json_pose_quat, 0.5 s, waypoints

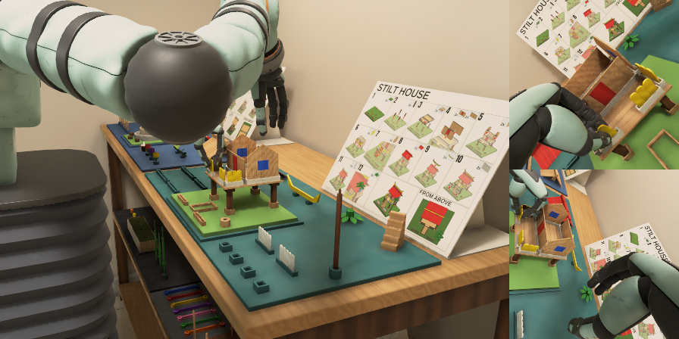R 422 -198 236, 4 0 -100, 74 67 3, 42, tips 13 12 104, 18 67 105, 3 67 106. L 401 37 115, 7 0 -100, -99 7 -7, 1, tips 13 -32 105, 18 -45 105, 4 -45 106. Base. Camera 77 -902 388, 40 87 -28, 91 -41 0
{"right": {"position": [0.422, -0.198, 0.236], "rotation": [0.019, 0.406, 0.914, 0.011], "gripper": 0.042, "thumb": [0.013, 0.012, 0.104], "index": [0.018, 0.067, 0.105], "middle": [0.003, 0.067, 0.106]}, "left": {"position": [0.401, 0.037, 0.115], "rotation": [0.027, -0.681, 0.732, -0.025], "gripper": 0.001, "thumb": [0.013, -0.032, 0.105], "index": [0.018, -0.045, 0.105], "middle": [0.004, -0.045, 0.106]}, "base": [0.000, 0.000, 0.000]}

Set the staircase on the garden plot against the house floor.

{"right": {"position": [0.454, -0.212, 0.255], "rotation": [0.065, 0.290, 0.954, 0.023], "gripper": 0.047, "thumb": [0.013, 0.011, 0.104], "index": [0.018, 0.069, 0.105], "middle": [0.003, 0.070, 0.106]}, "left": {"position": [0.400, 0.042, 0.161], "gripper": 0.010, "thumb": [0.013, -0.029, 0.105], "index": [0.018, -0.049, 0.105], "middle": [0.004, -0.049, 0.106]}}
